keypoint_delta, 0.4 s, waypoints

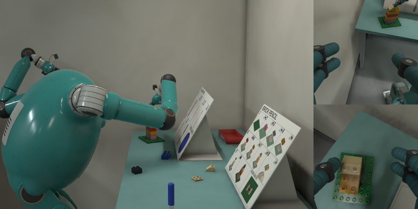R -18 409 2115, -30 75 59, 84 -8 54, 69, tips 0 -44 146, 12 43 147, -12 43 147. L -466 243 2174, 80 58 14, 17 0 -99, 72, tips 0 45 145, 12 -44 147, -12 -44 147. Base. Camera 548, 0 17 99, 100 1 0

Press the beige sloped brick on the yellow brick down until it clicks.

R520512508493493506509507496t500499500i500501500m500501500 L500500500501500496500500505t500500500i500500500m500500500 B500500500
